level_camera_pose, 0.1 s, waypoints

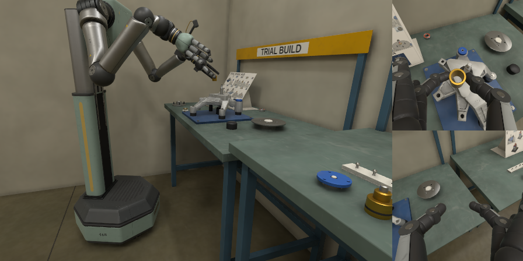R 51 -29 942, 84 53 -9, -11 1 -99, 40, tips 0 -30 144, 23 103 129, 0 28 146, -23 99 133. L 116 58 1453, 75 64 -16, -20 -1 -98, 22, tips 0 21 144, 23 -89 140, 0 -19 146, -23 -78 146. Base. Camera 1088, 0 28 96, 100 -1 0
R513493486584553491489501401040t500500500i500500500m500500500r500500500 L529515613575564484480499402022t500500500i500500500m500500500r500500500 B500500500

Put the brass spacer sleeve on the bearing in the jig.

R513493485584553492490501401041t500499500r500504496 L534515609575564483479499402008t500487495i500500499m500521492
